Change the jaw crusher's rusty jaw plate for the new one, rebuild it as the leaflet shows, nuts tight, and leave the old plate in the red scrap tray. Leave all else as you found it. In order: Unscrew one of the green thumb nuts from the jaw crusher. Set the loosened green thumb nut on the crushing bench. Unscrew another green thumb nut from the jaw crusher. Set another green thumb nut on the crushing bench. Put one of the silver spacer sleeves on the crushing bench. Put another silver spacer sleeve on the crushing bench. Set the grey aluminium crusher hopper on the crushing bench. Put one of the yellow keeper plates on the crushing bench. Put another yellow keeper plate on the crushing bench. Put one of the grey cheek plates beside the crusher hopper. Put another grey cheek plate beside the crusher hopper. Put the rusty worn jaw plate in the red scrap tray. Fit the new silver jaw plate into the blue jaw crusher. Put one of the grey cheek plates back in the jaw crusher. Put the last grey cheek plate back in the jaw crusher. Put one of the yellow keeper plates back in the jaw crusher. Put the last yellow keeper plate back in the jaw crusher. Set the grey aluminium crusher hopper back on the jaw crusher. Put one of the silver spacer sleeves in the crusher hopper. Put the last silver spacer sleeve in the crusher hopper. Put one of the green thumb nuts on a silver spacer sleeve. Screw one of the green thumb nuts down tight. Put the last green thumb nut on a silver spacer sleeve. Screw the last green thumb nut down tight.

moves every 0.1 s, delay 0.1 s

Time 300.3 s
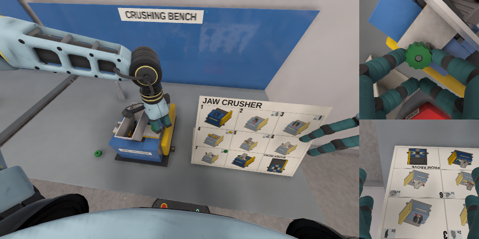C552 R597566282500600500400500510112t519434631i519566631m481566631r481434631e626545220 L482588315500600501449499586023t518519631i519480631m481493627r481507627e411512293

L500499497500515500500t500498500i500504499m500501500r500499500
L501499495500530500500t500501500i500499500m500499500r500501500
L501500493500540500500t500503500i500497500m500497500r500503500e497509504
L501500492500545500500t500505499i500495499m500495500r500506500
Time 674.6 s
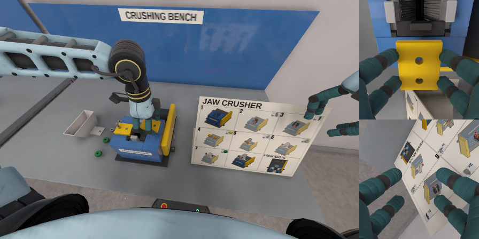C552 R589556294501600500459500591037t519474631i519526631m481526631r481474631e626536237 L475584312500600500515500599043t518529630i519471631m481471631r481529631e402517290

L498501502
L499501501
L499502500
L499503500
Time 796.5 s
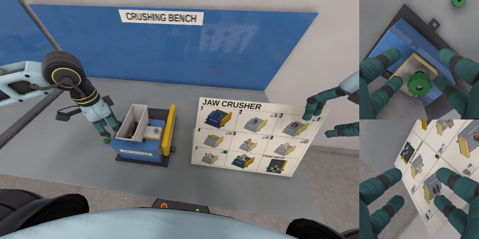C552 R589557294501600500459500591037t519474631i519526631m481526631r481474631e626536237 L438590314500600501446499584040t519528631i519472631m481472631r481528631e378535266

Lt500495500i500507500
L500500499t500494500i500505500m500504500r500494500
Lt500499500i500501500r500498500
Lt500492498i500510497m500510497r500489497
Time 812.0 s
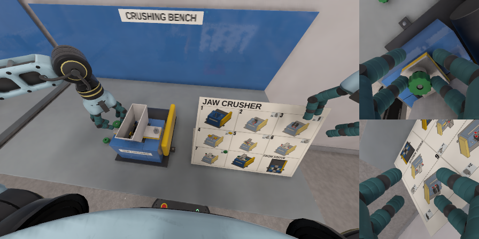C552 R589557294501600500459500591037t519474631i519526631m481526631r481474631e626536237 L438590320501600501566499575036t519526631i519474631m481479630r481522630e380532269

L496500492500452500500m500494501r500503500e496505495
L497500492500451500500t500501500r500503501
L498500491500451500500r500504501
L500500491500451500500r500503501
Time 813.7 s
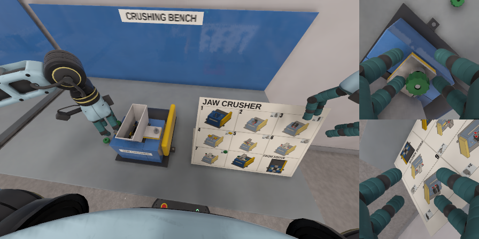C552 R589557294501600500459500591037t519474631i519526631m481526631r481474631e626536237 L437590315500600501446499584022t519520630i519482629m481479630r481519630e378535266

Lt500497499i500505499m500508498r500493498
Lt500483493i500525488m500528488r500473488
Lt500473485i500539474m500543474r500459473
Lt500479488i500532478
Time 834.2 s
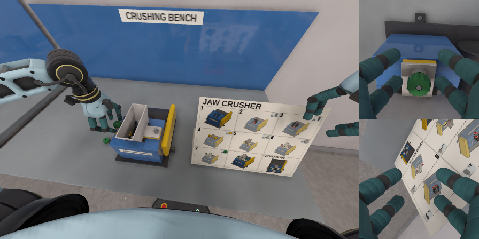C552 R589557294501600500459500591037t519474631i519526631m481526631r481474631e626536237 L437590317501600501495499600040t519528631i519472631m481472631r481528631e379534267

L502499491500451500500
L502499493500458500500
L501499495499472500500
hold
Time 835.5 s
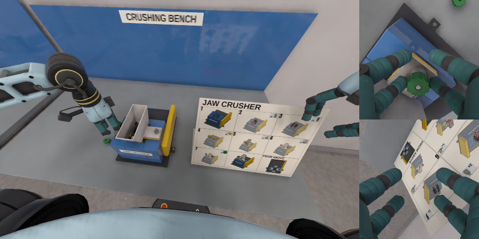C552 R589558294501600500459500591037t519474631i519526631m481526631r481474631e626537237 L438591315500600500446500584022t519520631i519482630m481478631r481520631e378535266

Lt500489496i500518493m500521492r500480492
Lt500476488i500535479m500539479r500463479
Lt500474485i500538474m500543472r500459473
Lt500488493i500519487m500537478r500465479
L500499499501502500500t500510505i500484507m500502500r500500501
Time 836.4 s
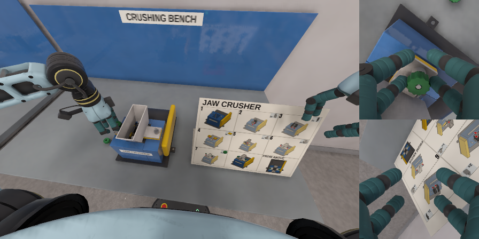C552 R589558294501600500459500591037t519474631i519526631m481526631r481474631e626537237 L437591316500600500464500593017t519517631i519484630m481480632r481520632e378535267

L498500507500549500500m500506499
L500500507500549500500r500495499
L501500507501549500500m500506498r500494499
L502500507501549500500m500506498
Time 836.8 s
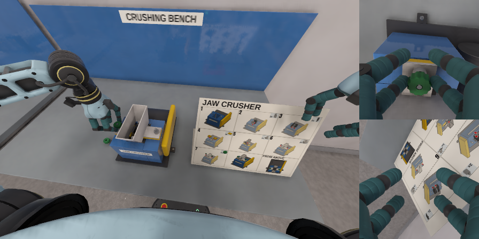C552 R589558294501600500459500591037t519474631i519526631m481526631r481474631e626537237 L437591318500600500519500598019t519518631i519483631m481480632r481521632e379534268

L503501506501549500500m500507498r500493499e504498507
L504501505500548500500m500507498r500493498
L503501503500535500500r500492498
L501501501500520500500m500508497
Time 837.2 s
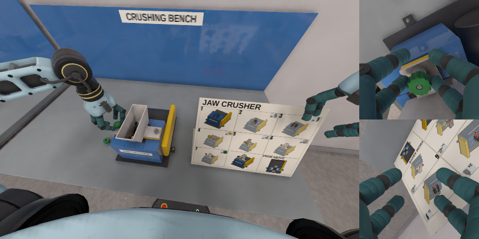C552 R589557294501600500459500591037t519474631i519526631m481526631r481474631e626537237 L438591320500600500568500573019t519518631i519483631m481481632r481520632e380532270

Lr500491497
hold
Lm500508497r500490497
Lm500508497r500489497
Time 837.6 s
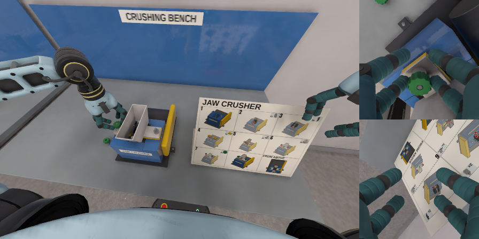C552 R589557294501600500459500591037t519474631i519526631m481526631r481474631e626537237 L438591321501600500576500565019t519518631i519483631m481481631r481521632e380532270

L499500498500493500500t500510500i500489500m500497498r500500497
L497500496500478500500m500495498r500502497
L496499494500464500500m500494499r500503498
L496498492501455500500m500494500r500503499
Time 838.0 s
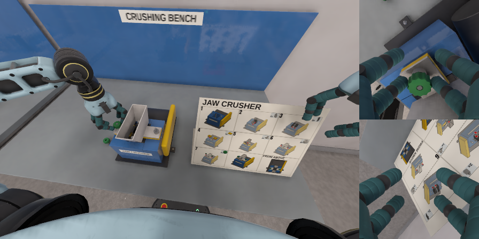C552 R589557294501600500459500591037t519474631i519526631m481526631r481474631e626537237 L438591320501600500561500579038t519527631i519473631m481477630r481523630e380533269

L497498492500452500500m500495501r500503500e497505494
L498499492500451500500r500504501
L499500491500451500500
L499500491500450500500
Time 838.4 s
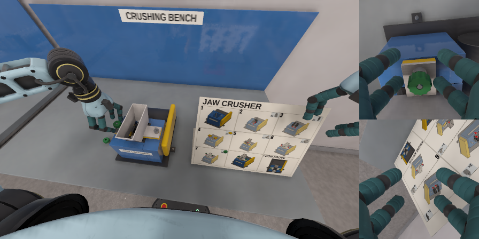C552 R589556294501600500459500591037t519474631i519526631m481526631r481474631e626536237 L437590317501600501510499600040t519528631i519472631m481473631r481527630e379534267

L500500491500450500500
L501500491499451500500
L502500493499458500500e499501500
L502500495500473500500
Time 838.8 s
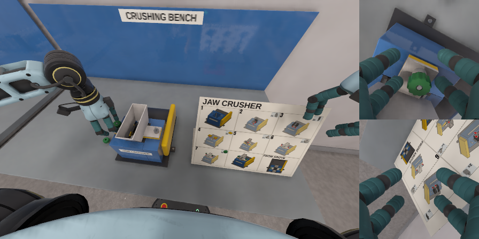C552 R589557294501600500459500591037t519474631i519526631m481526631r481474631e626536238 L437590315500600501456499590040t519528631i519472631m481473631r481527631e378534266

hold
L500500499500496500500
hold
hold
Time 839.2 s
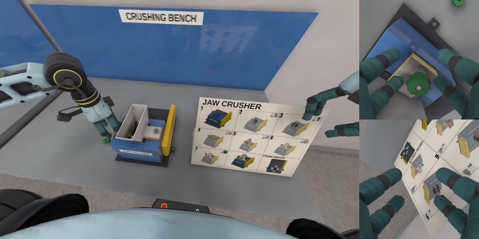C552 R589557294501600500459500591037t519474631i519526631m481526631r481474631e626536237 L438591315500600501446499584040t519528631i519472631m481473631r481527631e378535266

Lt500496500i500505500m500504500r500496500
Lt500498500i500505499
Lt500487497i500521494m500520495r500480495
Lt500496500i500505500m500504500r500496500
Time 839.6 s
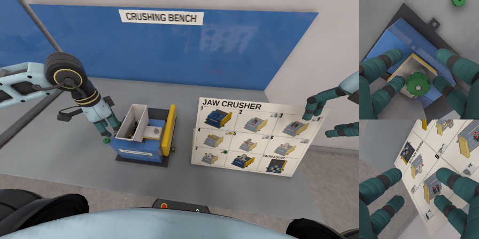C552 R589557294501600500459500591037t519474631i519526631m481526631r481474631e626536237 L438591315500600501446500584029t519523630i519478630m481478630r481522630e378535266

Lt500497501i500503501m500498501r500497501
Lt500501501i500499501m500502500r500498500
Lt500487495i500520492m500523491r500478491
Lt500474487i500537478m500540478r500462478
Lt500473485i500538473m500544471r500458471
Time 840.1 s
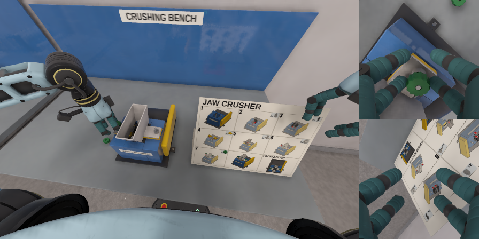C552 R589557294501600500459500591037t519474631i519526631m481526631r481474631e626536237 L438591315500600501446500584006t519513628i519491627m481479630r481518630e378535266

Lt500486492i500521485m500540476r500462476
L499499499500502500500t500509505i500484507m500502501r500500501
L498499501500514500500m500503501
L497499503500530500500r500499502
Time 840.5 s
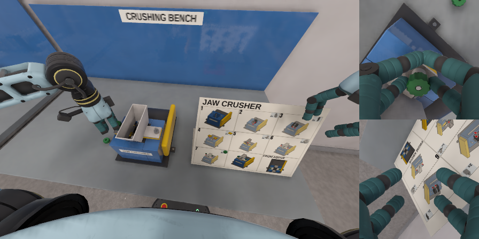C552 R589557294501600500459500591037t519474631i519526631m481526631r481474631e626536237 L437591315500600501447500585000t519511628i519495626m481479631r481519631e378535266

L497500505500542500500m500505500
L498500507500547500500m500506499r500496500
L499500507500549500500m500506499
L500500507501549500500m500507498r500495498e503498506
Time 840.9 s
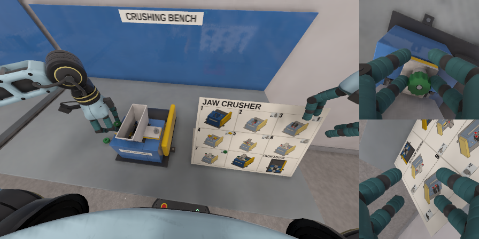C552 R589557294501600500459500591037t519474631i519526631m481526631r481474631e626536237 L437590317500600500490500600018t519517631i519483631m481480632r481521633e379534267

L501500506501549500500r500494498
L502500506501549500500m500507498r500493498
L503499506501549500500m500507498
L504499505500548500500m500507498r500492498
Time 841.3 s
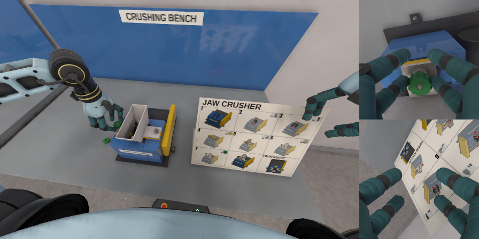C552 R589557294501600500459500591037t519474631i519526631m481526631r481474631e626537237 L437591319500600500546500589018t519517631i519483631m481481632r481521632e380533269

L503500503500535500500m500508498r500491497
L502500501500520500500r500490497
hold
Lm500508497r500489496
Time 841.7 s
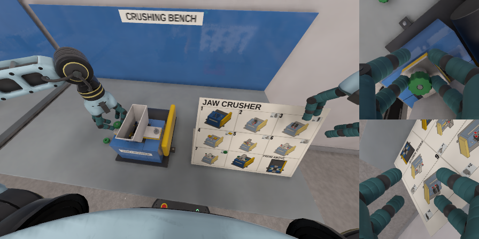C552 R589557294501600500459500591037t519474631i519526631m481526631r481474631e626537237 L438591321500600500575500566018t519517631i519483631m481481632r481521632e381532270

Lm500509497
Lr500488496
L499499497500493500500t500511500i500489500m500498498r500499497e499504499
L497500496500478500500m500496498r500500497
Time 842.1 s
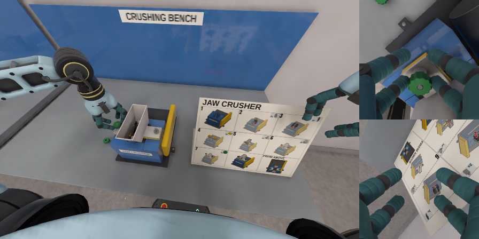C552 R589557294501600500459500591037t519474631i519526631m481526631r481474631e626536237 L438591320501600500574500567022t519519631i519481631m481481631r481521632e381532270

L496500494500464500500m500495498r500501497
L495500493500455500500m500494499r500501498
L496501492500452500500m500494501r500502500
L497500492500451500500r500503500
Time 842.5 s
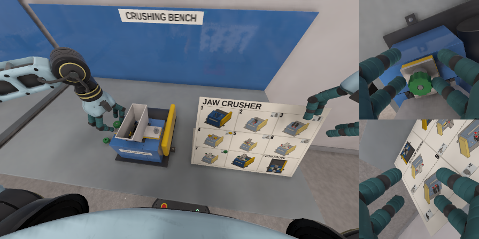C552 R589557294501600500459500591037t519474631i519526631m481526631r481474631e626536237 L437590319501600500537499593040t519528631i519472631m481475630r481524629e379533268

L498500491500451500500r500503501e497506496
L500499491500451500500r500503501
L501500492500451500500r500503501
L502500492500451500500r500502501
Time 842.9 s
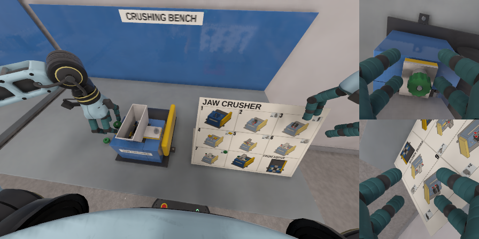C552 R589557294501600500459500591037t519474631i519526631m481526631r481474631e626536237 L437591316500600501481499598040t519528631i519472631m481472631r481527630e378535266

L502499493500458500500
L502499495500472500500
hold
hold
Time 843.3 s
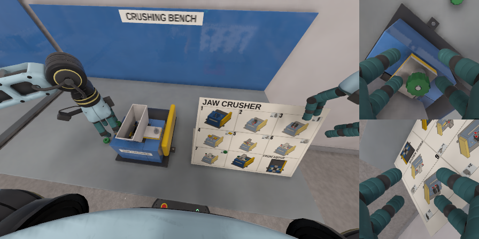C552 R589557294501600500459500591037t519474631i519526631m481526631r481474631e626536237 L437591315500600501446499584040t519528631i519472631m481472631r481528631e378535266

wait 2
Lt500496500i500504500m500504500r500496500
Lt500495500
Lt500487497i500520495m500520495r500481495
Lt500496500i500504500m500504500r500496500
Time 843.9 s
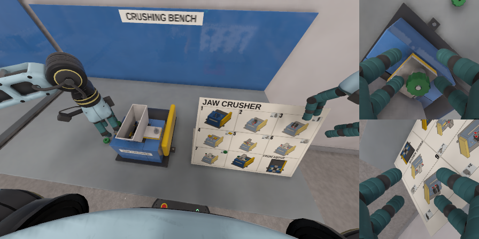C552 R589557294501600500459500591037t519474631i519526631m481526631r481474631e626536237 L438591315500600501446499584033t519524631i519475631m481476631r481525631e378535266

Lt500497501i500503501m500498501r500497501
Lt500497500i500505499m500509498r500493499
Lt500483493i500525488m500529487r500473488
Lt500473485i500540474m500544473r500459474
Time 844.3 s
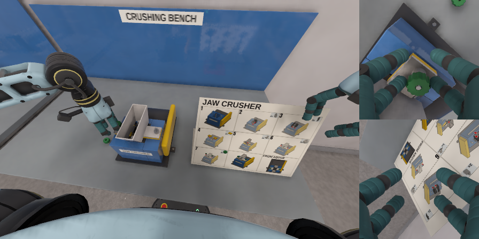C552 R589557294501600500459500591037t519474631i519526631m481526631r481474631e626536237 L438591315500600501446499584017t519517630i519484630m481478631r481520631e378535266

Lt500479487i500532478
Lt500490495i500516490m500536480r500466481
L500499500500502500500t500494497i500509495m500529485r500472486
L500499502500514500500t500497499i500506497m500526488r500476489
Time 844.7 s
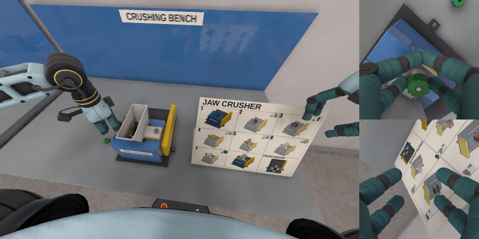C552 R589557295501600500459500591037t519474631i519526631m481526631r481474631e626536238 L438591315500600501446499584000t519508626i519498624m481480630r481518630e378535266

L499499504500530500500t500498500i500503499m500523490r500479491
L498499506500542500500t500499500i500502499m500521491r500481492
L499499507500547500500t500499500i500501500m500519492r500482493e501501504
L500499507500549500500t500508504i500485507m500502501r500498501
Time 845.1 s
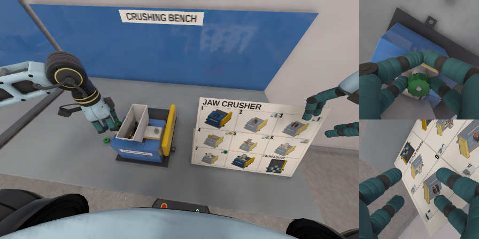C552 R589557295501600500459501591037t519474631i519526631m481526631r481474631e627536237 L437591316500600500476500597000t519510627i519497625m481480630r481519630e379534267

L501500507501550500500m500503501
L502500506501550500500i500487505m500504501r500497501
L503500506500550500500m500505500r500495500
L504500506500550500500m500506499
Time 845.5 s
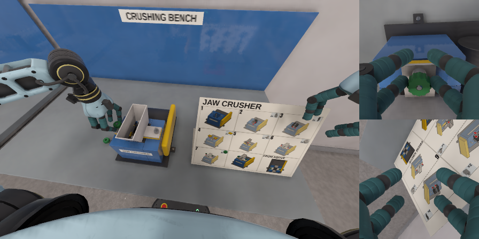C552 R589557294501600500459500591037t519474631i519526631m481526631r481474631e626536237 L437591319500600500532499595017t519517631i519484631m481480632r481521632e380533268

L504500505500548500500r500493499
L504500503500535500500m500506498r500492498
L502500500500520500500
Lm500507498r500491498
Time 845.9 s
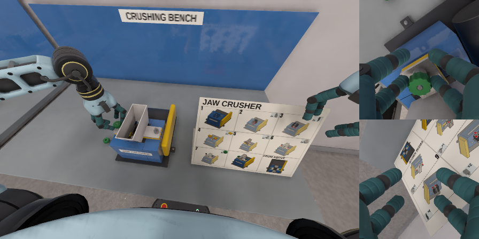C552 R589557294501600500459501591037t519474631i519526631m481526631r481474631e626536237 L438590321500600500573500568019t519518631i519482631m481480632r481521632e381531270

Lr500490498
Lm500507498r500490497
Lm500508497r500489496
L500500497500493500500t500511500i500490500m500497498r500499497
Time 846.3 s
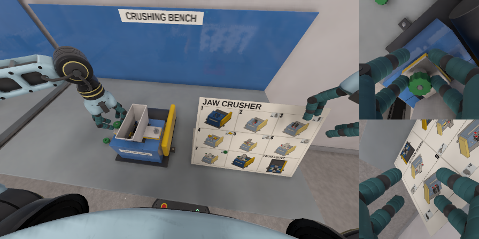C552 R589557294501600500459500591037t519474631i519526631m481526631r481474631e626536237 L438590321500600500576500565019t519518631i519482631m481480632r481521632e381531270

L498500495500478500500m500495498r500501497e498505498
L497500494500463500500i500491500m500494498r500502498
L496499493500454500500t500503500m500494499r500502498
L496499492500452500500m500496501r500503500
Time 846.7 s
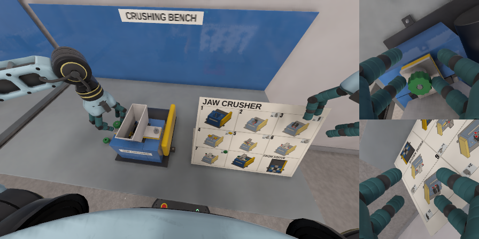C552 R589557294501600500459500591037t519474631i519526631m481526631r481474631e626536237 L437590319500600500550500587040t519528631i519473631m481475630r481523630e380533269

L498500492500451500500m500497501r500504501
L499500491500451500500r500504502
L500500491500451500500r500503501
L501499491500451500500e498504498
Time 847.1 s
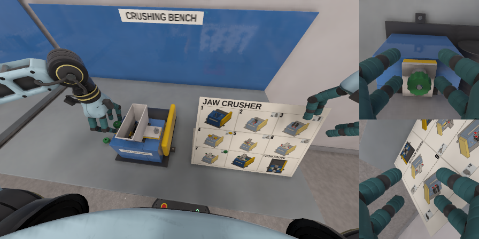C552 R589557294501600500459500591037t519474631i519526631m481526631r481474631e626536237 L437590317500600501495499600041t519528631i519472631m481472631r481527631e379534267

L502499492500451500500
L502499493500458500500
L501500495500473500500
hold
